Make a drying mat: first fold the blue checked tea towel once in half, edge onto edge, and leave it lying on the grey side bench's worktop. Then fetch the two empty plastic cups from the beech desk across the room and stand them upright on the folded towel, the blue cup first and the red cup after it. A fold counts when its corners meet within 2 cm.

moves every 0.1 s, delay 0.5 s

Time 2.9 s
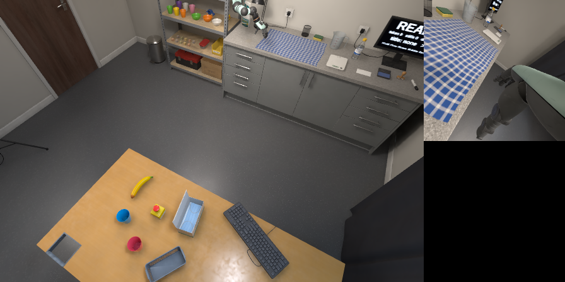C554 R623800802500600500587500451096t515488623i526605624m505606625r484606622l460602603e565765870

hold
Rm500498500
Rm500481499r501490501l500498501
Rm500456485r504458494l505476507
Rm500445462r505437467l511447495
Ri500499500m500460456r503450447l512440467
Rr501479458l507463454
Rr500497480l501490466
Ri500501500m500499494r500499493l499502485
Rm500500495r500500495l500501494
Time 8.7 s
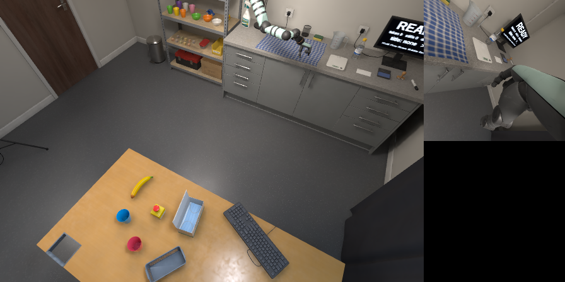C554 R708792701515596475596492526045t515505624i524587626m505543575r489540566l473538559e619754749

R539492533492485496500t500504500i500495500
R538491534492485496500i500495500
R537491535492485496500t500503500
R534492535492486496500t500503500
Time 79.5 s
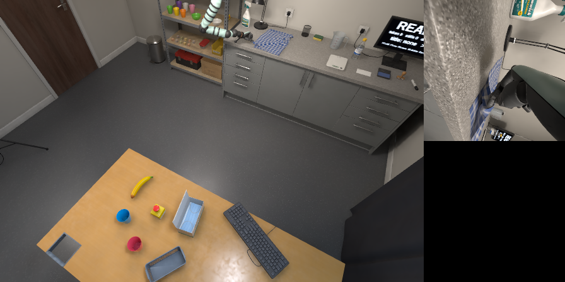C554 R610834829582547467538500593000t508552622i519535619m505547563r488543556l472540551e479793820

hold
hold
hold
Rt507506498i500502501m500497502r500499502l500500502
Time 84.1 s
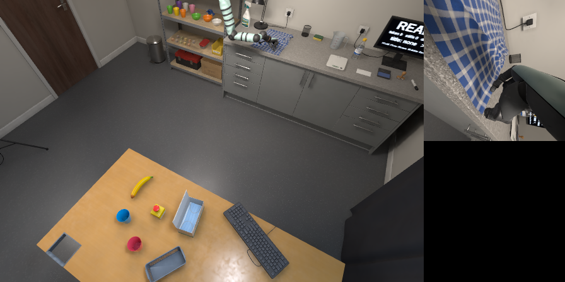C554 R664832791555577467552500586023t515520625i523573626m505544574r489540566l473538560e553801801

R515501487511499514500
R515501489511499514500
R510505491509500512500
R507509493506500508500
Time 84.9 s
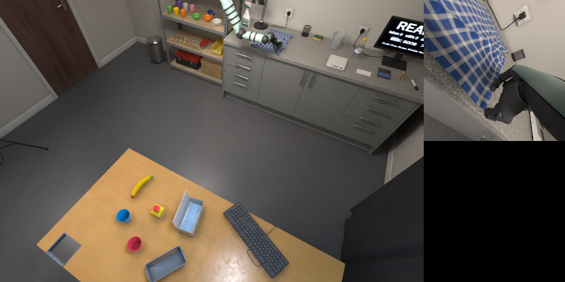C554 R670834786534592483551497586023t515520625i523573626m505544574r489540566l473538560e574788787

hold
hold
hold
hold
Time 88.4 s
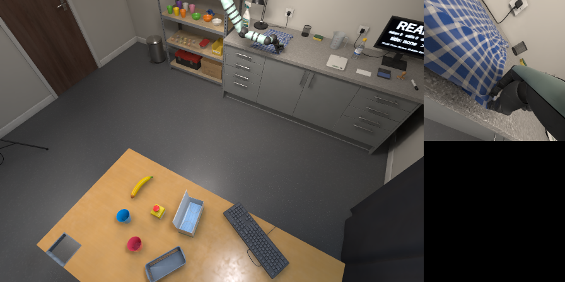C554 R674841789527595486558496581000t514536625i521553626m505544574r489540566l473538560e577787788

Rm500500497r500500497
R500498499t507525489i498476487m500500497r500500497l500500498
R502493497t508523490i498478488m500500497l500500498
R505490495m500500497r500500497l500500498
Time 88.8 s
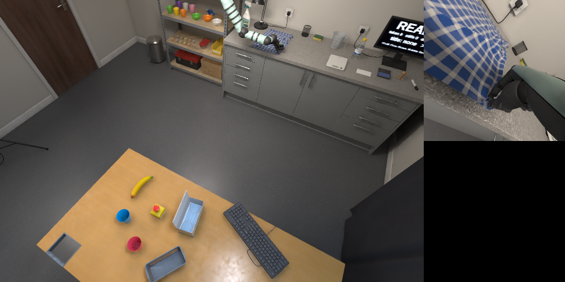C554 R674841789527595486558496581000t513539625i521551626m505544573r489540565l473538559e577787788

R508489494m500500497l500500498
R510492493t507514494i499489493m500500497r500501497l500501498
R512495492m500500497l500501498
R512498492m500500497r500501498l500501498
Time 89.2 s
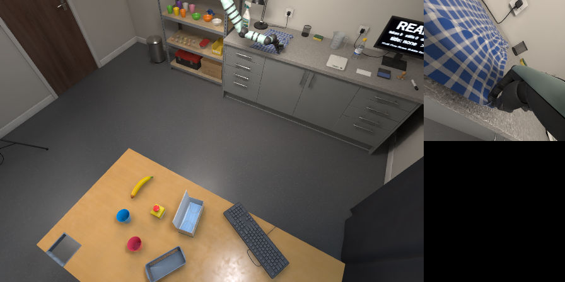C554 R674841788527595486558496581000t508545623i520545624m505544569r489540561l473538556e577787788

R512499492m500500497r500501498l500501498
R509499494
Rm500500498r500501499l500501499
Rl500501499
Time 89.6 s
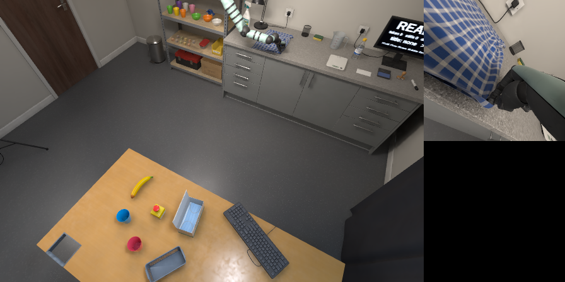C554 R678837786527595486558496581000t510552620i520537620m505545567r488541558l473538554e580784786

R500500500m500499498r500501500
hold
hold
hold
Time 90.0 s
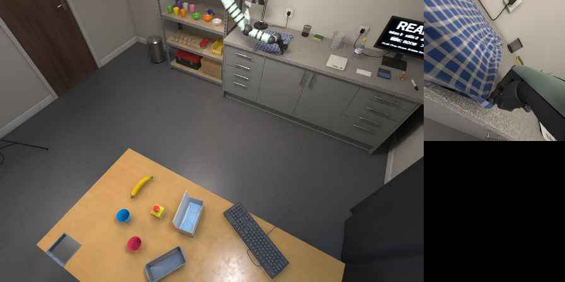C554 R682836783527595486558496581000t510552620i520537620m505546565r488542556l472539551e585779783

R498503498
R496506497
R494507496
R495506497
hold
R499501500i499490494
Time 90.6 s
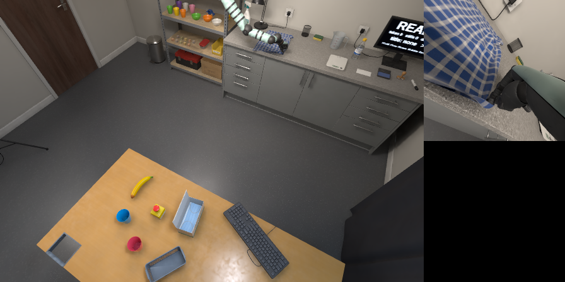C554 R682836783527595486558496581000t510552620i520537620m505546564r488543556l472540551e585779783

hold
hold
Rt507511496i499492495m500499500l500500501
Rt505499500i500504501m500498503r500498504l500499503
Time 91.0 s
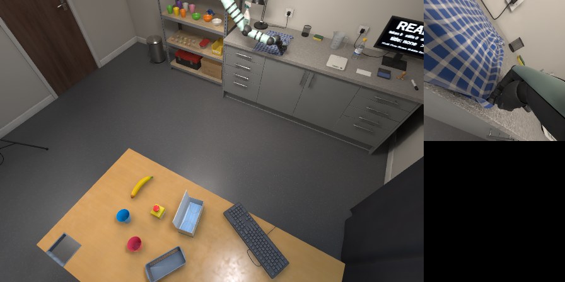C554 R680839781527595486558496581000t510552620i520537620m505546564r488543556l472540551e583780783

Rt503484503i502520505m500498507r500498507l500499506
Rt502478503i502525505m500497507r500499507l501498507
Rt503475504i503531506m500500507r500499506l500498506
Rt503471506i503536509m500501505r500499504
Rt504467507i503541511m500501503
Rt506462508i504545512
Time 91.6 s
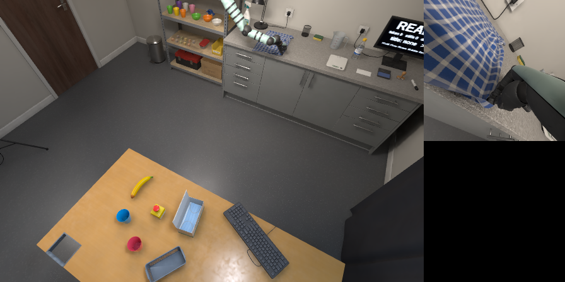C554 R680839781527595486558496581000t510552621i520537620m505545565r488542557l472540552e583780783

Rt507457508i505550512
Rt508453508i505553512
Rt510458509i504545513
Rt506471508i502528512
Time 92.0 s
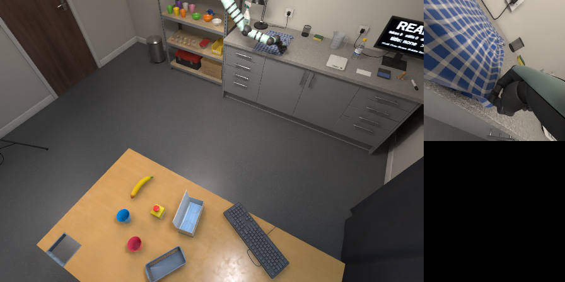C554 R680839781527595486558496581000t511551617i520539614m505543573r489540565l473537559e583780783

Rt505480507i502520510m500500499r500500499l500500499
Rt505484506i501516509m500500497r500500497l500500497
Rt505483506i502517509
Rt502482506i502519509m500500497r500500497l500500498
Rt502480506i502522509m500500499r500500499
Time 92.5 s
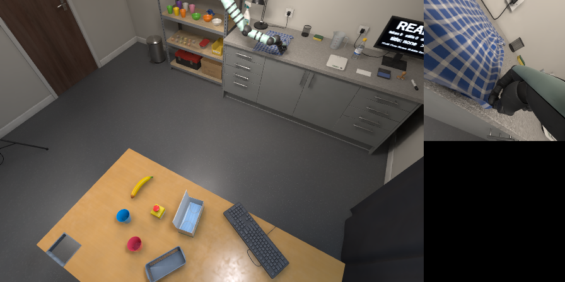C554 R680839781527595486558496581000t511549617i520538615m505544574r489540566l473537559e583780783

Rt501475507i503529511m500500501r500500501l500500501
Rt500470507i503536511m500500503r500500503l500500503
Rt499468507i503538511m500500503r500500503
Rt501462507i504546510
Rt502455507i505553510r500500501
Rt503448506i505560509
Rt511456503
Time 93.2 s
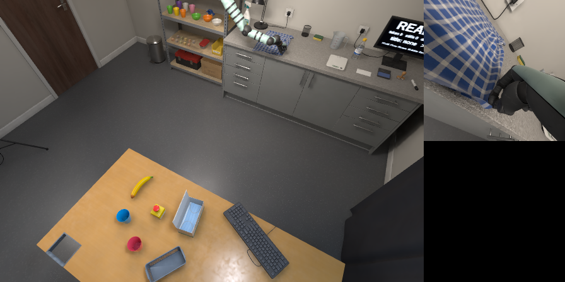C554 R680839781527595486558496581000t510549617i520538615m505544572r489540563l473537557e583780783

Rt505498500i500498500
Rt501514501i498482502
Rt498516501i498481501
Ri499490500
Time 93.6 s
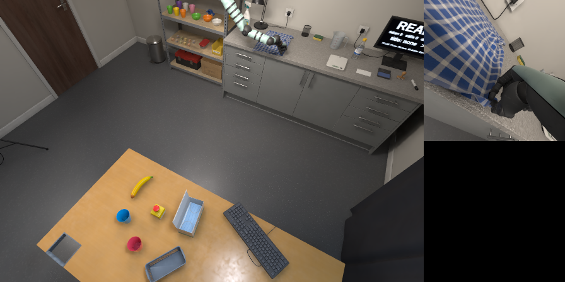C554 R680839781527595486558496581019t510524623i523572625m505544574r489540566l473537559e583780783

hold
Rt499500500i500496500
Rt500509499i499487498m500500498r500500498l500501498
Rt501519496i498479495m500500497r500500497l500500497
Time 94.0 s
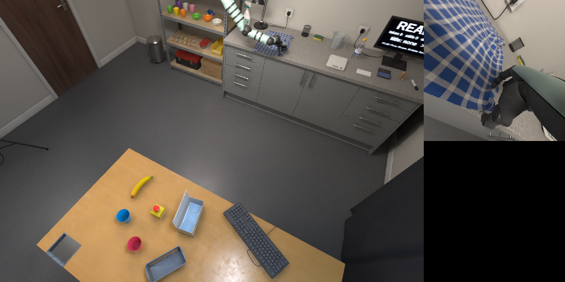C554 R680839781527595486558496581036t516512624i524582626m505544574r489540566l473537559e583780783

Rm500500497
Rt500509499i499493499m500500497r500500497l500500498
Rt500499501i500501502m500500497r500500497l500500498
Rt499495502i500504503m500500497l500500498
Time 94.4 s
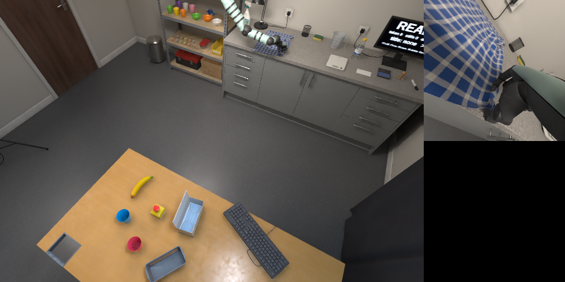C554 R680839781527595486558496581027t515517624i523574625m505544574r489540566l473537559e583780783

Rm500500497r500500497l500500498
Rt500499501i500500501m500500497r500501498l500501498
Rl500501499
Rm500500501r500501501l500501500
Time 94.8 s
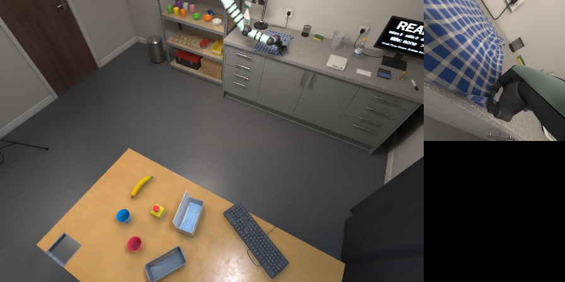C554 R680839781527595486558496581001t516534622i521556622m505544570r489540562l473538556e583780783

Rm500500502r500500502l500500502
R498499497t500499501i500502501m500500503r500500502
R495497492t500492501i501510501m500500504r500499503l500499503
R492489490499500500500t500497501i501507501m500500505r500499505l500499504
R491476494497500500500t500494500i501509500m500500505r500499505l500499504
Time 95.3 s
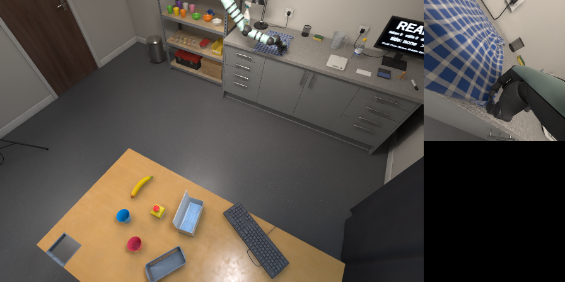C554 R680839781527595486558496581005t515530623i521558624m505544566r488541559l473539553e583780783

R491471508497500500500t499500500i500502500
R489475526498500500500t499497500i500504500l500500501
R488485540499500501500t500499500i500502500
R488496547501500502500t500495500i500505500
R490502550502500502500t500498500i500502500
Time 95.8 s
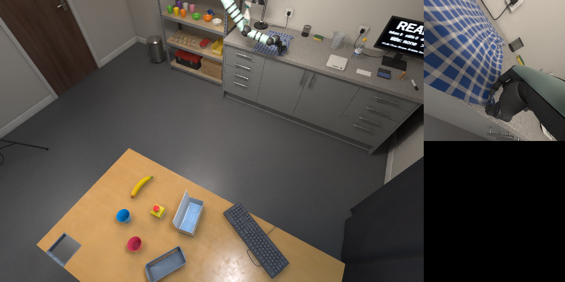C554 R678837779527595485558496581014t515526624i522565625m505543571r489540563l473538557e582780782

R489504550502500502500t500495500i500504500
R489503550502500502500t500498500i500502500
R490503550502500502500t500495500i500505500
R490503551502500502500t500498500i500502500
